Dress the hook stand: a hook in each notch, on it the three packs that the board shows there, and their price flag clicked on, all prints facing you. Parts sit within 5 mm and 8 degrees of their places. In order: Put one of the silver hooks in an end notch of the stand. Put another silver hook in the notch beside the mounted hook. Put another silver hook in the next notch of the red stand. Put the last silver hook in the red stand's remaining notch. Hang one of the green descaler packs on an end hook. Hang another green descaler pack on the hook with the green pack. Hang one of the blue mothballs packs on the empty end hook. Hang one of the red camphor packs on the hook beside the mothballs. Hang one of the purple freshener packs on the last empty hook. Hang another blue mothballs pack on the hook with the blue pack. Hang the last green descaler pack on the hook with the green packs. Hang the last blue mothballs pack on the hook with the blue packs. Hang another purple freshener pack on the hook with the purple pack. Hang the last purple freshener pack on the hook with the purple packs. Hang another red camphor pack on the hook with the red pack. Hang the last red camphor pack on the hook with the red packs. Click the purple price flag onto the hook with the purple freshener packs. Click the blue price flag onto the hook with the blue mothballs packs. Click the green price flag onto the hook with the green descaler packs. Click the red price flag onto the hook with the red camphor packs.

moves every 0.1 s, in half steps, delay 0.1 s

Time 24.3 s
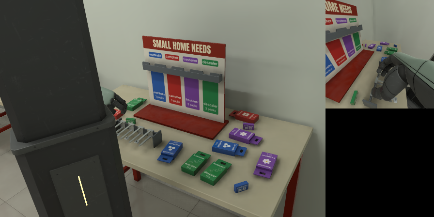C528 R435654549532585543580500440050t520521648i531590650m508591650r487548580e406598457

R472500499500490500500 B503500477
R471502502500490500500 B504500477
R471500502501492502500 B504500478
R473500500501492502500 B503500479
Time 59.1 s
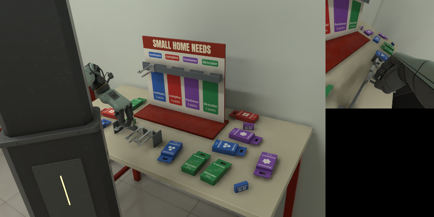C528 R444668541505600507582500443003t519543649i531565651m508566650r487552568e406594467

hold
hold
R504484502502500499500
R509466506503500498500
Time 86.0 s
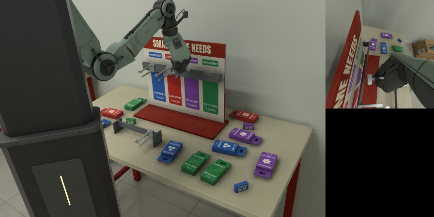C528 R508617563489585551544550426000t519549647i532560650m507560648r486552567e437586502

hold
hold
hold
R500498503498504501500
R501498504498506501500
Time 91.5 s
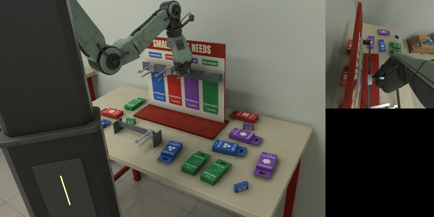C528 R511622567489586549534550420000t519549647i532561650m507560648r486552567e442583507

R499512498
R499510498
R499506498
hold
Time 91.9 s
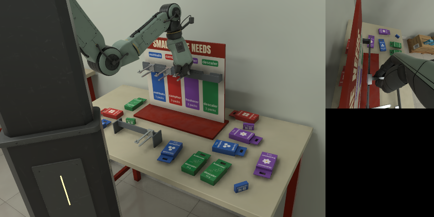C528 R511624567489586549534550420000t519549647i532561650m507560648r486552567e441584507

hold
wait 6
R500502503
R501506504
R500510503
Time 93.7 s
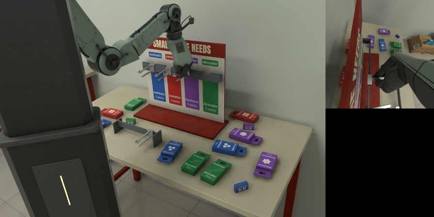C528 R511624567489586549534550420000t519549647i532560650m507560648r486552567e441584507

Rt500499500i500501500m500501500
hold
Rt500500499i500502501m500502500
Rt501500499m500502500
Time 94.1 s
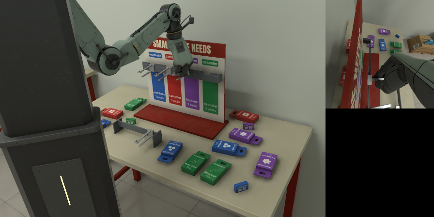C528 R511624567489586549534550420000t518546648i531560650m507561648r486552567e441584507

Rt501498499i501506500m500504500
Rt501491501i500511500m500509501r500498504
Rt501487502i500514497m500513502r501497508
Rt500486502i499517499m501516502r501497508
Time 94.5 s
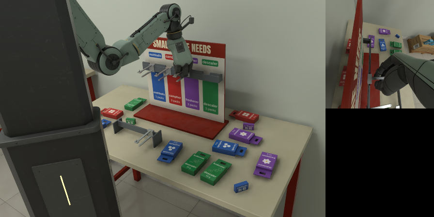C528 R511624567489586549534550420009t519541647i532569650m507569648r486550570e441584507

Rt500490501i499511500m501515501r500499506
Ri499505501m501511500r500500504
Rt500499500r500500503
Rt500501500m500498500
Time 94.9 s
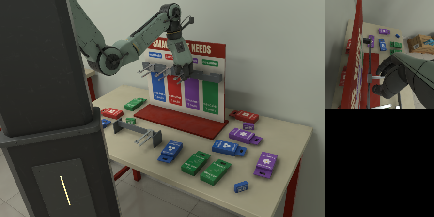C528 R511624567489586549534550420036t519529649i531582650m509586650r486549578e441584507

Rm500495500
hold
R500498500
Rm499498500
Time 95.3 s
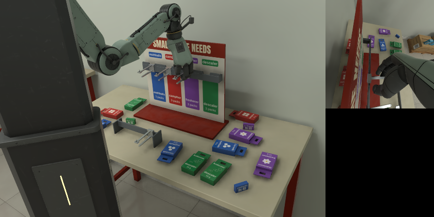C528 R511624567489586549534550420033t519530649i531582650m509583650r487548579e441584507

R500496500
hold
hold
hold
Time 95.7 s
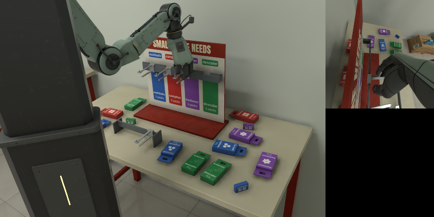C528 R511624567489586549534550420033t519530649i531582650m508582650r487548579e441583507

Rm500498499
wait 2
R500500500m501498499
Ri500501500m501499499
R503500498t500499500i500502500m500501500
R508502494m500502500
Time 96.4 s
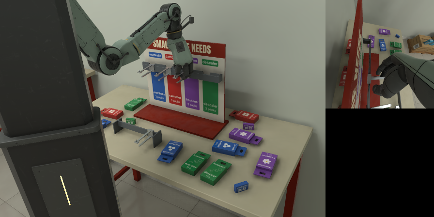C528 R511624567489586549534550420033t519530649i531582650m509581649r487548579e441583507

R511498492
R510492493t500499500m500501500
R506492495
R502496499
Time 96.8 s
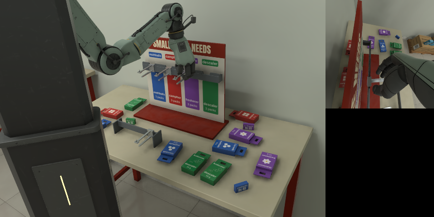C528 R513623566489586549534550420035t519529649i531584650m508583649r487548579e442583507

hold
hold
R500498500t500501500
R499492498498496497500t500504500i500497500m500497500
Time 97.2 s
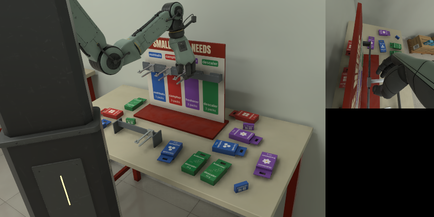C528 R513623566489586549534550420036t519529649i531584650m508583649r487548579e443583507

R496484495494492492500t500505500i500496500m500496500
R495474496490486487500t500505500i500495500m500496500
R495468496489482486500t500501500i500499500m499500500
R487476490488482484500t500505499i500498500m500498500r500500499
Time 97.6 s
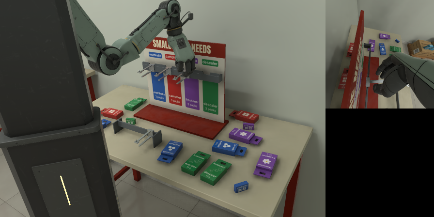C528 R513619565491589545542544421027t519533649i531580650m508580649r487548579e441583507

R477488482488480484500t500499500i500501500m500501500r500500501
R472498476488480484500t500503500i500498500m500498500r500500499
R471502474488482481500t500499500i500499500m500499500r500500501
R471504474488482481500t500502500m500499500
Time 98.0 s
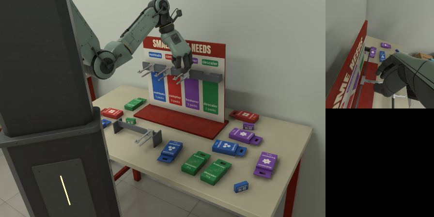C528 R509616561496593535558531425025t519535648i531579650m508579649r487548579e434587504

R470504473488482484500t500499500m500499500
R470504473488480484500
R471504472490480483500
R470504473490482483500t500499500
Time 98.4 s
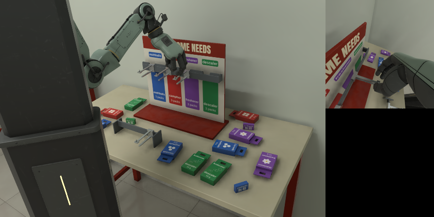C528 R503617555505596527572515432023t520536648i531578650m508578649r487548580e424591496

R468504474488484484500
R464516475490486490500
R460530473494492495500
R457542470494496499500
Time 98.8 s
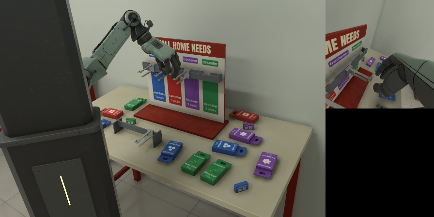C528 R495618548512597520581502442024t519535648i531578650m508577649r487548580e414594486

R452546469497498502500
R448548467495500504500
R445546466495500504500
R446546468495500504500
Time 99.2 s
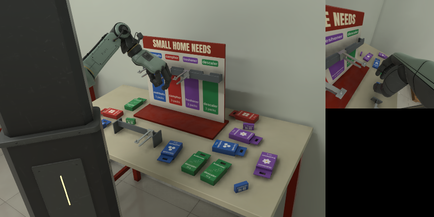C528 R485628541512598516582499443024t519535648i531578650m508577649r487548580e406595475

R450548470495500504500
R462552473496502505500
R473560478496502505500
R476566478495500504500
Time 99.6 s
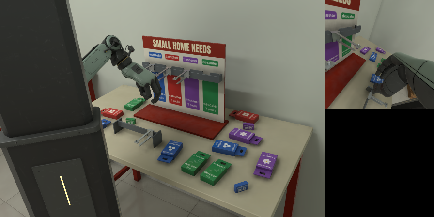C528 R474639534510599513582500443024t519535648i531578650m508577649r487548580e401594466

R478568477495500504500
R479570476495500504500
R479568476495500504500
R484556479497500502500
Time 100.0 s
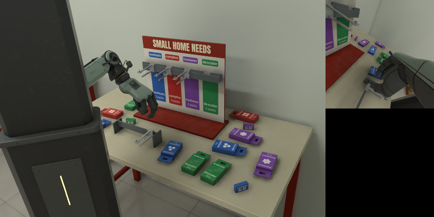C528 R469655529507599509582499442024t519535648i531578650m508577649r487548580e399594461

R491538484498500504500
R496518491
R499504496500500500500
hold
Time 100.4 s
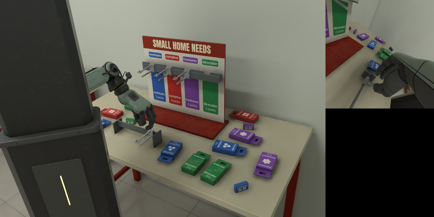C528 R466664525505600507582500442024t519535648i531578650m508577649r487548580e399593459

R500500500
hold
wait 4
Rt500501500i500499500
R500504500i499500500
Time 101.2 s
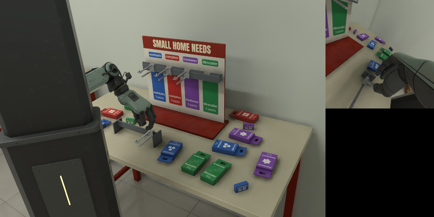C528 R466664525505600507582500442024t519535648i531578650m508577649r487548580e398593459

R500508500t500504499i500498499m500498499r500500499
R500510500498500501500t500502500i500498500m500498500r500500499
R500512500t500502500i500499500m500499500
R500512500t501506499i500497500m500498500r500500497
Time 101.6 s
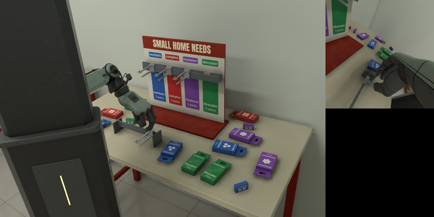C528 R466666525505600507582500442020t520537648i531576650m508576649r487548579e399593460

R500510500t500499500i500499500m500500501r500500501
R500510497498500501500t500501500m500499500r500500501
R500510497t499497501r500500502
R500510500
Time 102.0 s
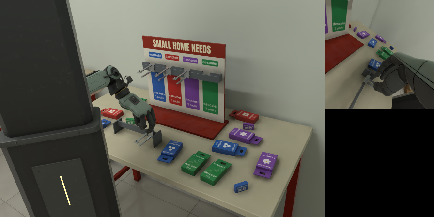C528 R466668525504600506582500442017t520539648i530575650m508575650r487548579e399593460

R500512500498500501500
R500512500
R500512500
R502510499
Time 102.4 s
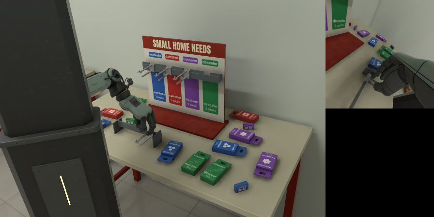C528 R466671525504600505582500442018t519538649i530575650m508575649r487548580e400594462

R502510499498500501500
R502512499
R500512500
R500510500
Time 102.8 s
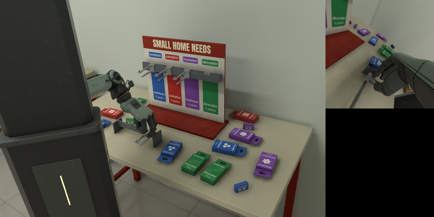C528 R467673525503600504582500442018t519537649i530575650m508575649r487548580e400594462

R502510499498500501500
R502508499
R501504502
R500502500m500501501
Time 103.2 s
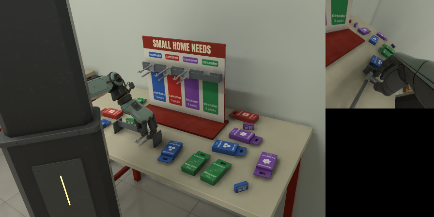C528 R467675525502600504582500442018t519537649i530574649m508575649r487548580e400594463

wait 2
Rt500504500i500498501m500497500
Rt500505500i500497501m500494500
Rt500505500i500496500
Rt500499500i500494500m500494500
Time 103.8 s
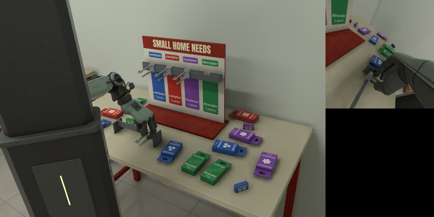C528 R467676525503600504582500442014t519540649i530573650m508573650r487548580e400594463

Ri500494500m500494500
Ri500494500m500494500
Rt500502499i500497499m500499499
Rt501507499i500497499m500498499r500500499
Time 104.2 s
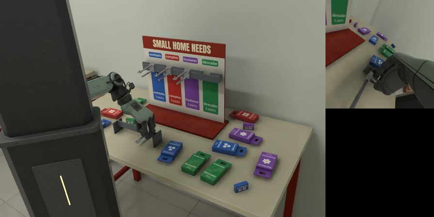C528 R467676525502600504582500442008t519539649i531566650m508565650r487548580e400594463

Rt501512497i499496498m500496497r500500496
Rt501514496i499494498m500494497
Rr500500496
Rr500500497
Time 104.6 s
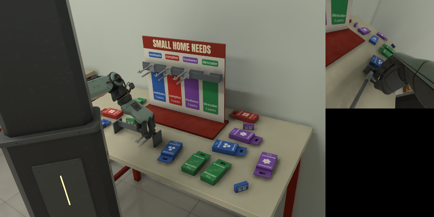C528 R467676525502600504582500442003t520542648i531564650m508565649r487549576e400594463

Rr500500497
Rr500501497
hold
R500498500r500501497
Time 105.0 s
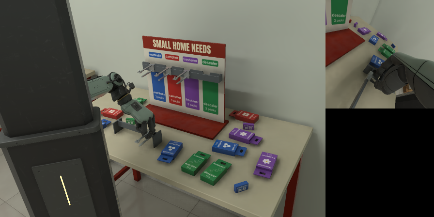C528 R467676525502600504582500442003t520542648i531564650m509565649r487549572e400594463

R500492500
R502488499r500501497
R502488499
R500488500
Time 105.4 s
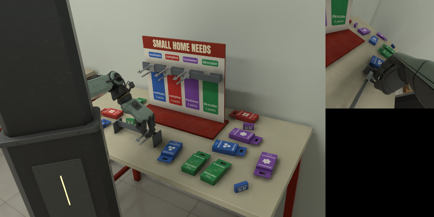C528 R467674524502600504582500442003t520542648i531564650m509565649r487550569e400594463

R498488501r500501499
R500490500
R500490500
R500488500
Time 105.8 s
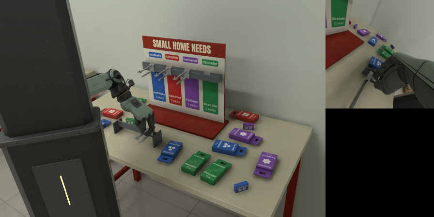C528 R467672524502600504582500442003t520542648i531564650m509565649r486551567e400594462

R500488500
R500488500
R500488500
R502488499
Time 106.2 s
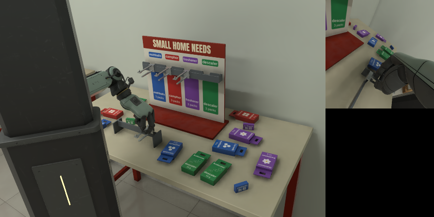C528 R467669525502600504582500442003t520542648i531564650m509565649r486551567e400594462

R502488499
R500488500
R498490501
hold
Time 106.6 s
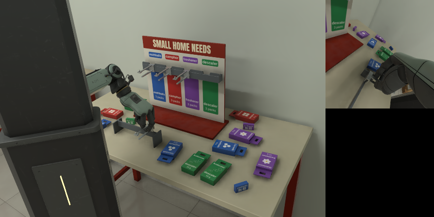C528 R467666524502600504582500442003t520542648i531564650m509565649r486551567e399594461

hold
R506486501
R511470504502500499500
R520450507
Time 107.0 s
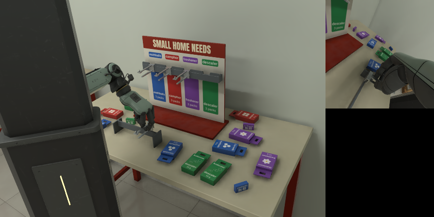C528 R467665525502600504582500442003t520542648i531564650m509565649r486551567e399594461

R528438507502500499500
R534436509
R537440510502500499500
R546444508
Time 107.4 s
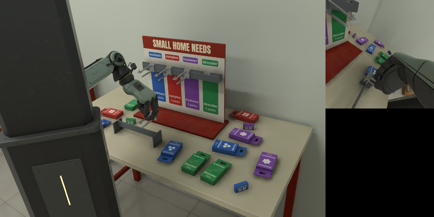C528 R473652526503600505582500443003t520542648i531564650m509565649r486551567e399594464

R551448505500500497500
R556450505
R561452505
R561454505502500499500
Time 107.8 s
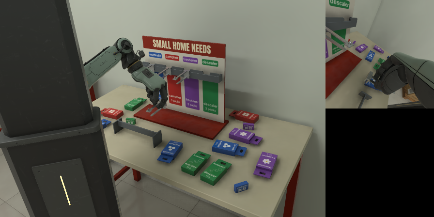C528 R484640528504600506582500443003t520542648i531564650m509565649r486551567e403595471

R561456505
R560458503
R560458503
R562458506
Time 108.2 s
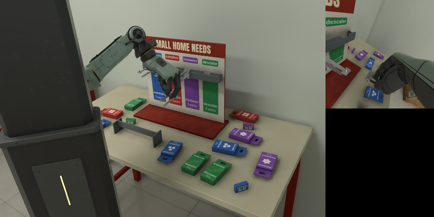C528 R498631528504600507582501443003t520542648i531564650m509565649r486551567e410595479

R564460512
R560464523499502498500
R556466531
R554474539500502500500
